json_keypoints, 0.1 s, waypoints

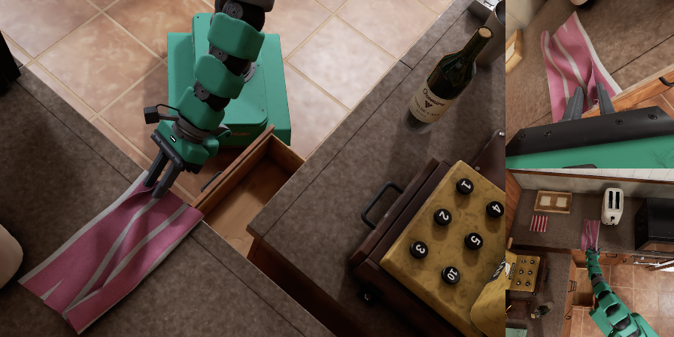R 772 -245 923, 57 -51 -64, -81 -49 -33, 26. Camera 1171 -200 1874, -41 14 -90, 8 99 12
{"arm": {"points": [703.3, -183.4, 999.3, 790.5, -233.7, 930.2, 753.8, -256.2, 915.2]}}

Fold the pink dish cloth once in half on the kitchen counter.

{"arm": {"points": [710.6, -181.4, 1002.3, 790.9, -233.9, 926.6, 752.9, -257.3, 916.3]}}
